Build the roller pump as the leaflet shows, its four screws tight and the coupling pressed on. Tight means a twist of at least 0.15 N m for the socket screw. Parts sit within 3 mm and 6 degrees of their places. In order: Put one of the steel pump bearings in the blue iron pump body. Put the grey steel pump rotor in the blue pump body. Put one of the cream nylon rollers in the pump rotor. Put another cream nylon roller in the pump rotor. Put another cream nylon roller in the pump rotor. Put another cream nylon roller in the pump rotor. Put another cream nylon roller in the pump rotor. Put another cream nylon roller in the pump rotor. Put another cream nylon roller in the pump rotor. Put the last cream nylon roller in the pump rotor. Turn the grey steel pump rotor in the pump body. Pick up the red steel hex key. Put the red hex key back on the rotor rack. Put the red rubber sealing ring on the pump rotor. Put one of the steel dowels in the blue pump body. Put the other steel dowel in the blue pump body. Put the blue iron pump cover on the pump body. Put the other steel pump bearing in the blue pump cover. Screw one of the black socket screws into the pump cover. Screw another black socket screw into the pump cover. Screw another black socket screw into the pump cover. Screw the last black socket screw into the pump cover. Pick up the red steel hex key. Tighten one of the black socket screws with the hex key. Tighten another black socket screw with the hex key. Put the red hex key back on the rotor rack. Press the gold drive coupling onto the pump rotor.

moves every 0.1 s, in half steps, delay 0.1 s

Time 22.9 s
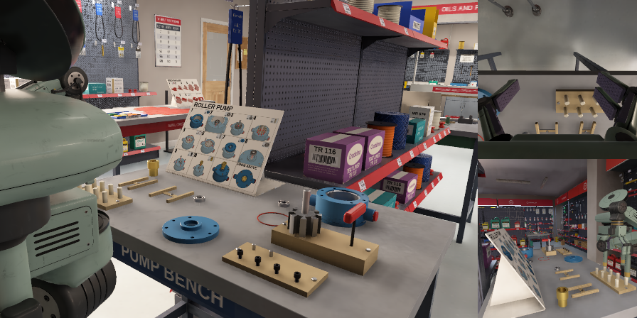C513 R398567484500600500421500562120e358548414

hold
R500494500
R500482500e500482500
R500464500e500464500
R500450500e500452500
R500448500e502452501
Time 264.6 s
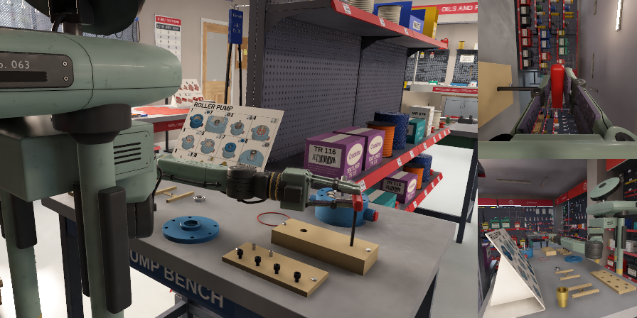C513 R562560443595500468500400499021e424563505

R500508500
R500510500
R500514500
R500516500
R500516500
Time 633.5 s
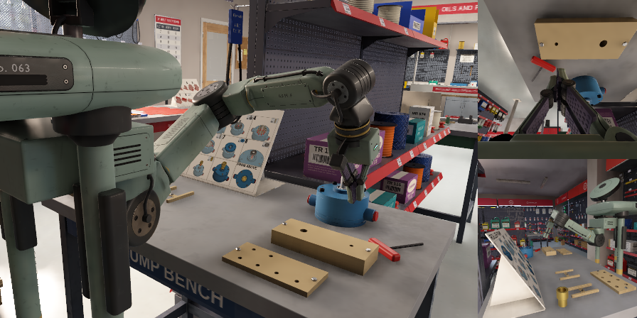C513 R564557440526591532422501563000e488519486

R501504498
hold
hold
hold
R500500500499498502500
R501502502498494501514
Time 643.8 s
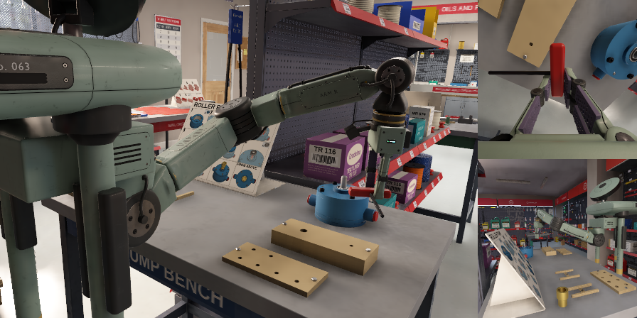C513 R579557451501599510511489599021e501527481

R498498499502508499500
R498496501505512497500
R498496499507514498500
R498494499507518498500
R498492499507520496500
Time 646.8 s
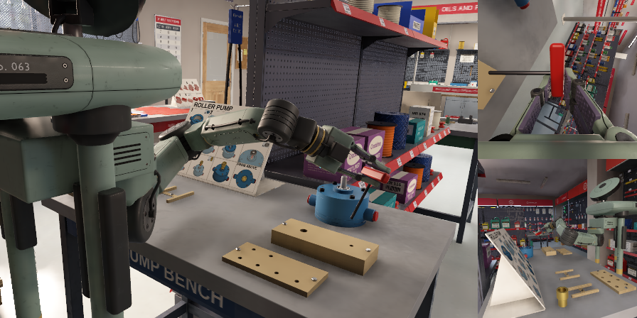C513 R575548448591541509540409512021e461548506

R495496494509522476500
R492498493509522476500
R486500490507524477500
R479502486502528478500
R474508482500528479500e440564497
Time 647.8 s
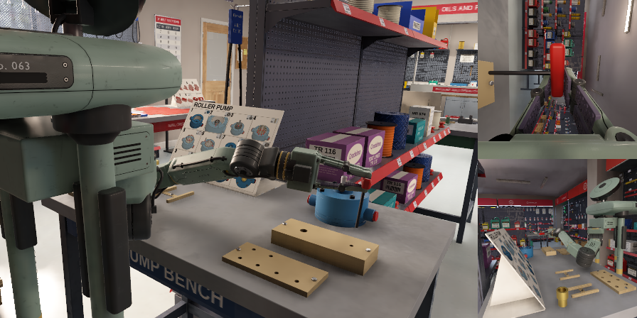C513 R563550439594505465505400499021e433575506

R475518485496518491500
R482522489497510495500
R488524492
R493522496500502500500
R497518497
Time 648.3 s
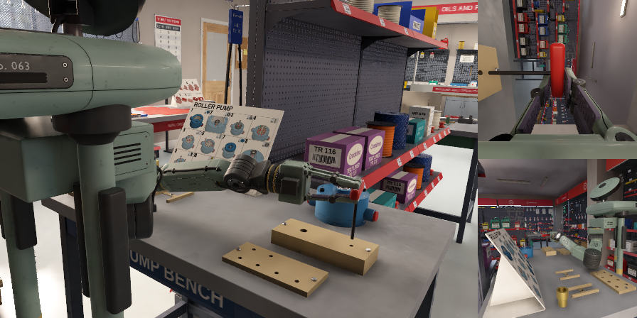C513 R559555437590500457500400501021e426576504

R499514498
R501508498
hold
hold
hold
Re498488501
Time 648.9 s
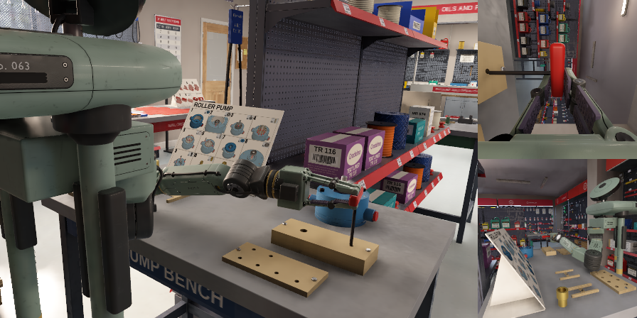C513 R559557436590500457500400500021e426578504

Re493466504
Re493454504
Re493454504
Re495462503
Re496466501
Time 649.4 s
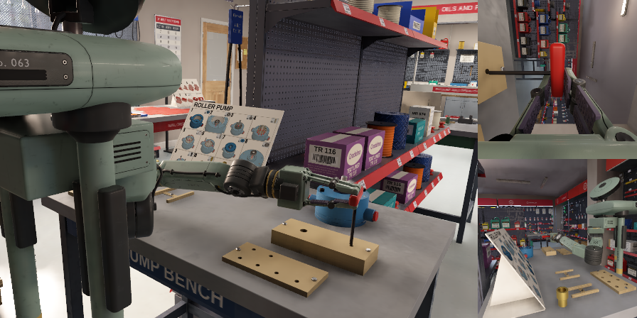C513 R559557436590500457500400500021e424568505

Re496470501
Re498474501
Re498476501
Re498476499
R498498499
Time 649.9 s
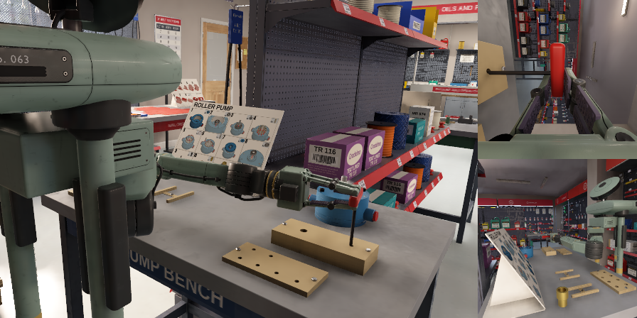C513 R559557436590500457500400500021e424561505

hold
hold
hold
hold
R502500501
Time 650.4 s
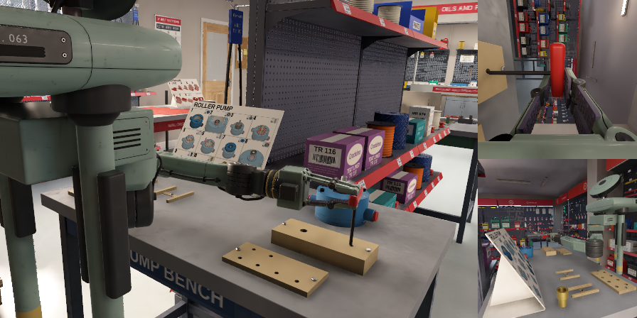C513 R558557436590500457500400500021e423560505

R504502501
R504502501
R502502501
R502504501
R502504501
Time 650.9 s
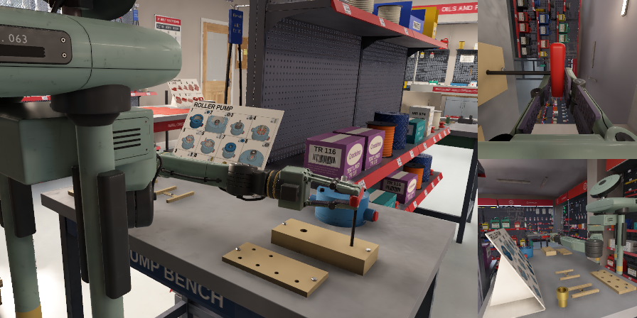C513 R559558437590500457500400500021e424561505

R500504500
R500504500
R500504500
R500504500
hold
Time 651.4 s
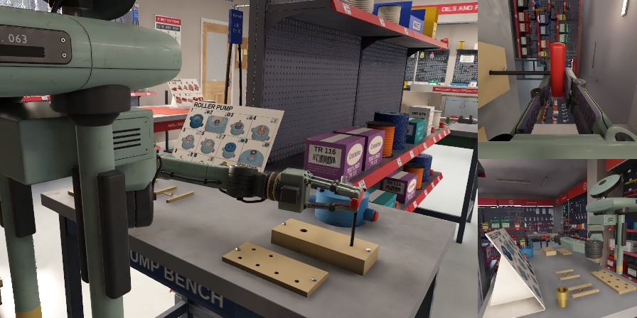C513 R559559437590500457500400500021e424562505

hold
hold
R500502500
R500504500
R500506500
R500510500
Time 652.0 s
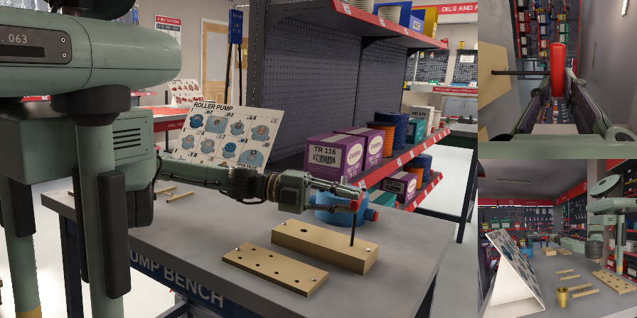C513 R559560437590500457500400500021e424563505

R500514500
R500514500
R500512500
R500514500
R500514500
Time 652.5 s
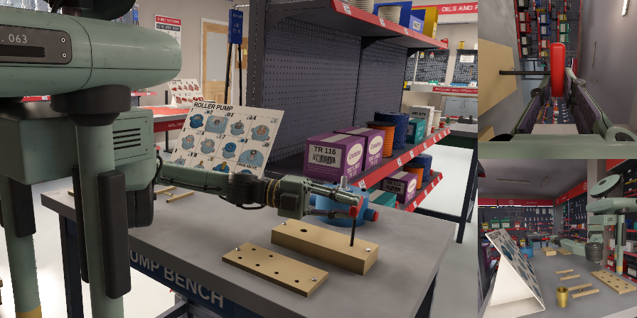C513 R559564437590500457500400500021e424566505

R500514500
R500512500
R500510500
R500506500
R500504500
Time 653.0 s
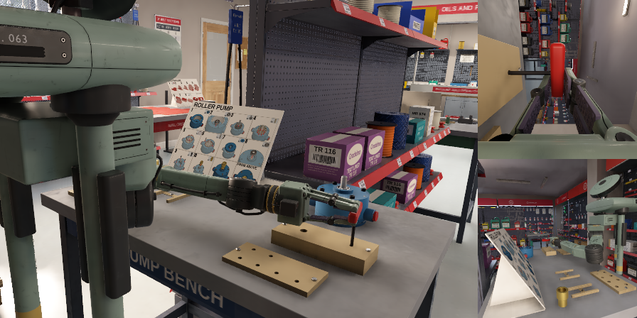C513 R559567436590500457500400500021e424569504

hold
hold
R500500500500500500525
hold
hold
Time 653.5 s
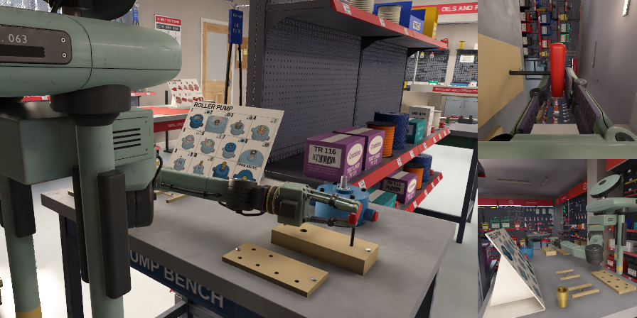C513 R559567437590500457500400500033e424569504

hold
hold
hold
hold
hold
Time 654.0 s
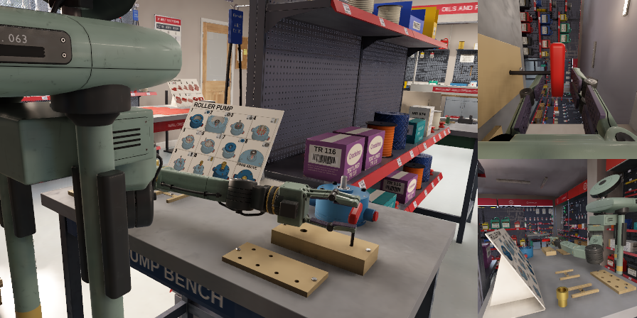C513 R559567436590500457500400500046e424569504

hold
Re501508498
Re499516498
hold
Re499518496
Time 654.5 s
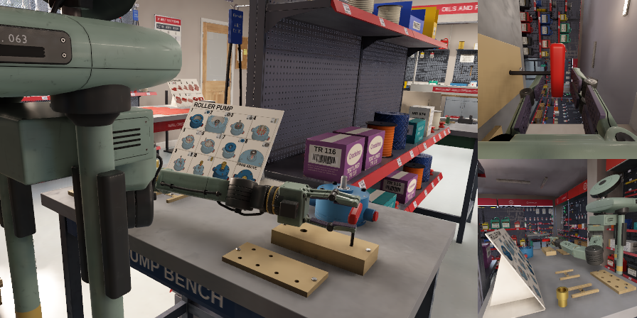C513 R559567437590500457500400500046e424571504

hold
Re499522496
Re499524496
Re500526494
Re500524494
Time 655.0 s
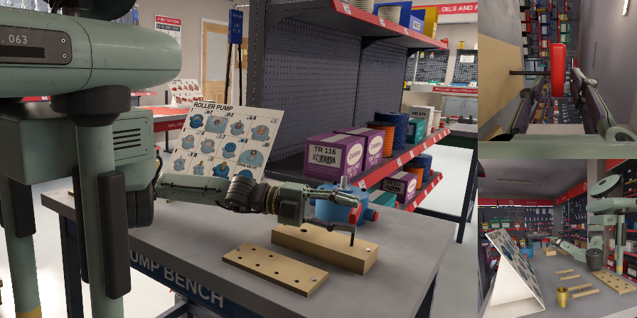C513 R559567436590500457500400500046e423577503

Re500528492
Re500532492
R499500502500500500500
hold
hold
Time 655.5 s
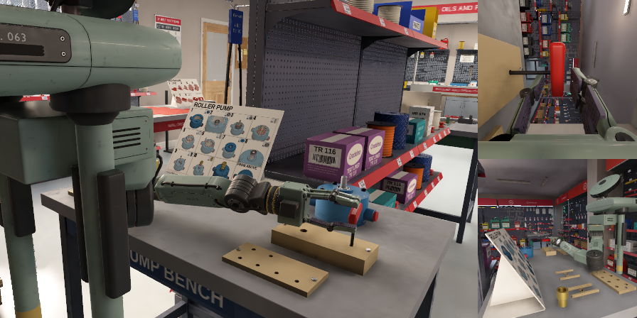C513 R559567436590501457500400499046e423579502

hold
hold
hold
Re499490502
R500498500e500476506
Re500468506
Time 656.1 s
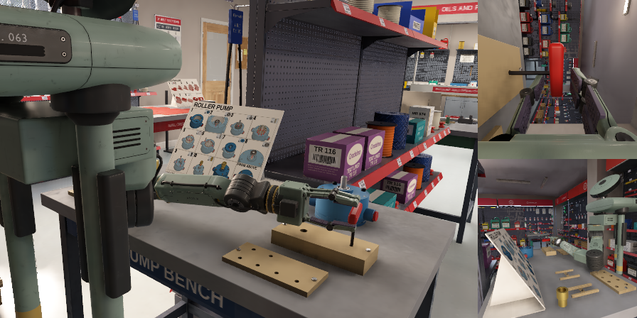C513 R559567436590500457500400499046e423576503

Re500470506
Re501474504
Re503476505
Re503476505
Re501478504
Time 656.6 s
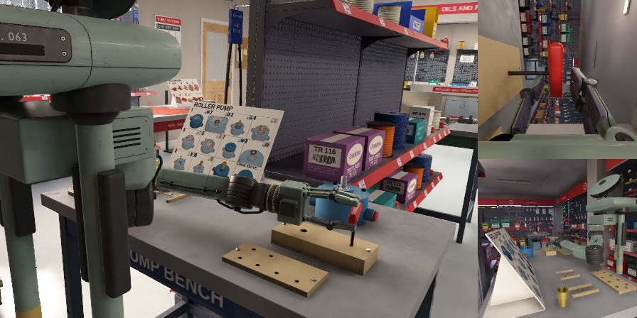C513 R559567437590501457500400499046e424569504

Re501478502
Re501480502
Re503480503
Re503478503
Re503476503
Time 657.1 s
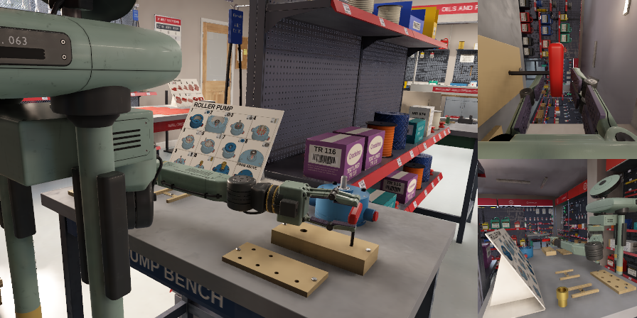C513 R559567437590501457500400499046e424563505

Re504474501
Re504472501
Re506468502
Re506466502
hold
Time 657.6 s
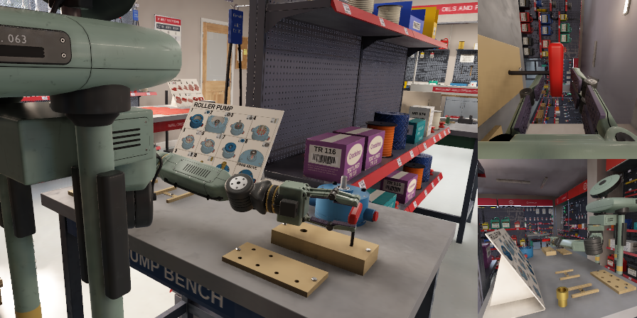C513 R559567436590500456500400499046e425555505

Re504484501
hold
hold
hold
R498500501
R495500503
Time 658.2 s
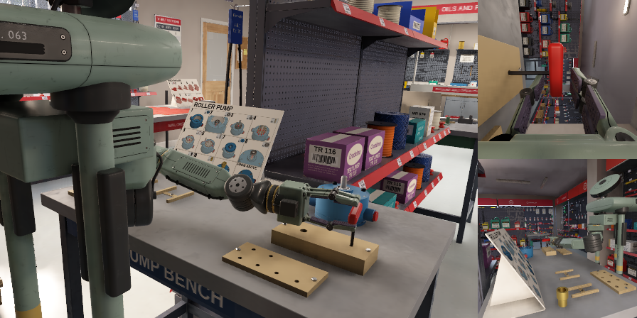C513 R559566436590500457500400499046e425553505

R492500506
R488500507
R483500510
R479498515
R485494525500496500500
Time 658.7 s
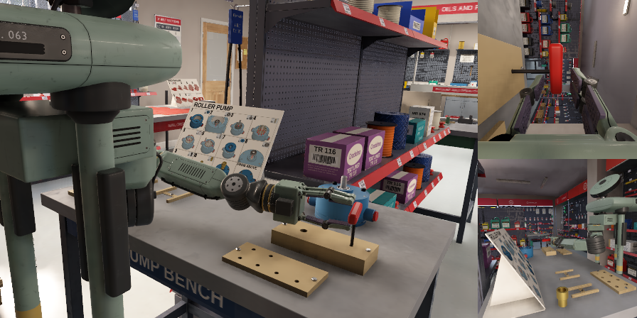C513 R556567438590501457500400499046e419558504

R493490531500494500500
R503488538498490499500
R511484543498488499500
R513480548500486500500
R512474551500484500500
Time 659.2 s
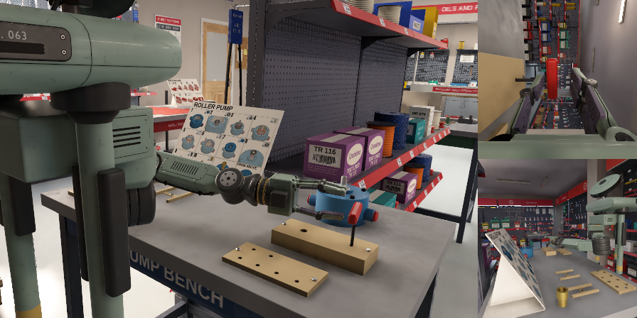C513 R556563448593500464500400500046e414554502

R506468552498480499500
R499462548500476500500
R495462540500476500500
R496464536500478500500e495410476
R498470535500480500500
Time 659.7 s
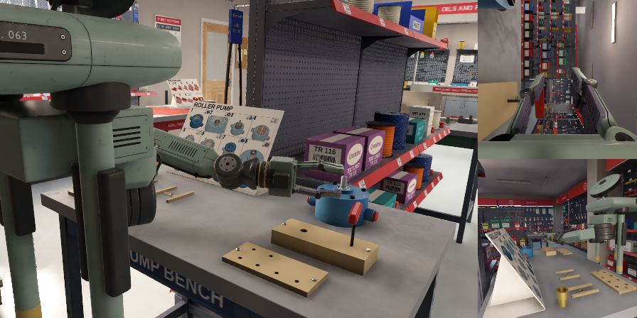C513 R556554460598500482500400500046e412532498

R497472530500482500500
R497474524501486498500
R498478520501488498500
R499484516500490500500e498482491
R500488515500492500500
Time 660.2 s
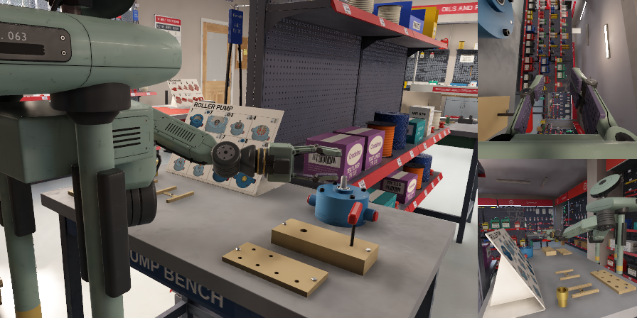C513 R556547467600500496500400500046e411520493

R499492510e497500497
R498494506500496500500e496504499
hold
hold
hold
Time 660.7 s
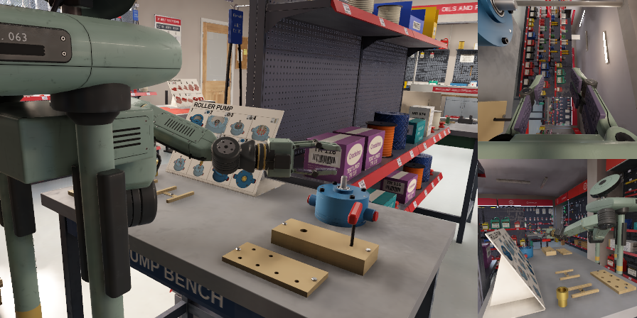C513 R555546469600500500500400500046e411521493

hold
hold
R501502502
hold
R500502500
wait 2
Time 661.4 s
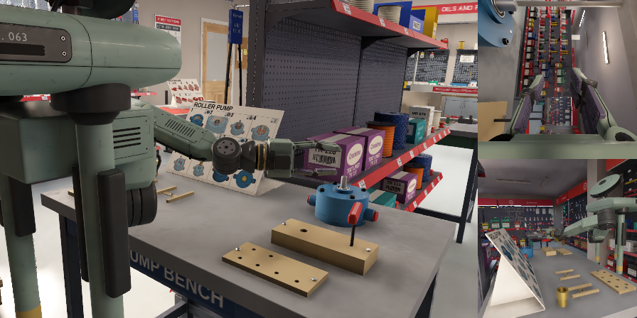C513 R555546469600500500500400500046e411521493

R499500502499500502500
Re497498497
R497500503500498506500e496490493
R494500505499496510500
R494500507498496514500e495456476
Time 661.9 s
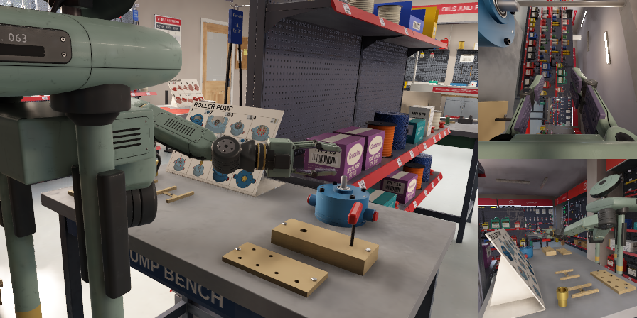C513 R555546470600504501503400500046e410518491

R494500507498496514500e496456472
R496500505499496510500e493488490
Re493526510
Re494546521
R500500500e493552523
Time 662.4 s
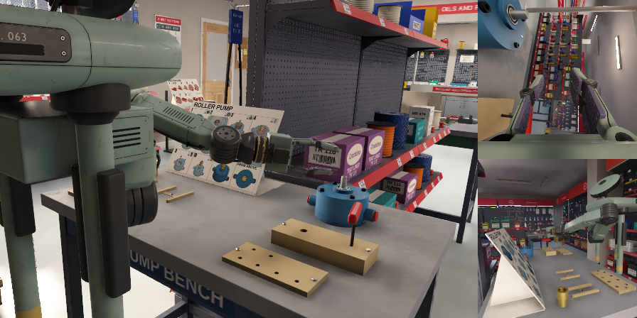C513 R554546471599512504512401502046e408518490

Re493554523
Re496556522
Re498558520
Re501560519
Re501562519
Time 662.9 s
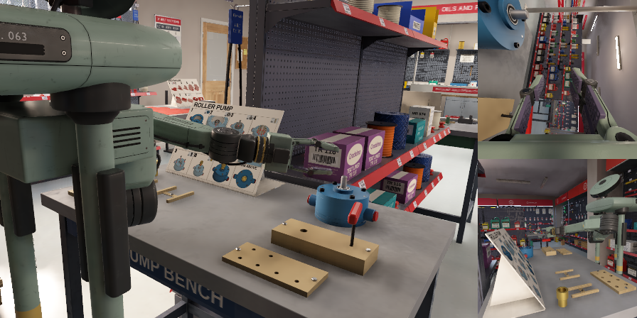C513 R554546471599512504512401502046e407533496

Re503566518
Re508572517
Re510578515
Re514582515
R498500501499498504500e514558510
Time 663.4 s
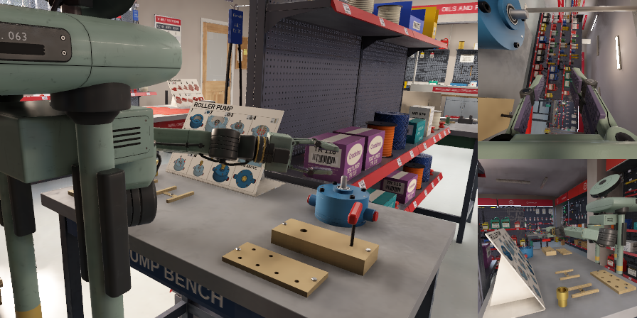C513 R554546471599512503512401502046e409552500

R494500505499496512500
R490498507498494522500
R488496513498490529500
R485496514497490532504
R485498514496490534500e497382462
